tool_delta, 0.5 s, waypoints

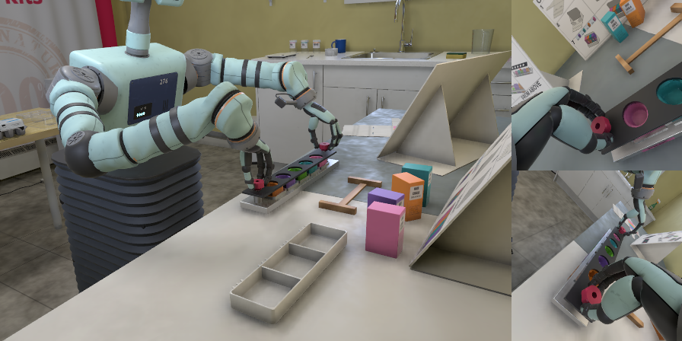R -13 325 838, -1 100 -1, 59 1 80, 23, tips 12 23 104, 20 59 106, 5 59 105. L 165 325 1093, 0 100 1, -93 0 36, 24, tips 13 -22 104, 20 -58 105, 5 -60 105. Base. Camera 384, -2 33 94, 100 5 0

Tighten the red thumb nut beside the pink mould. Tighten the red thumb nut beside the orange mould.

R501501500499500631484t501510497i499494498m500494498 L498500500501500632483t500489497i500506499m500509498 B500500500
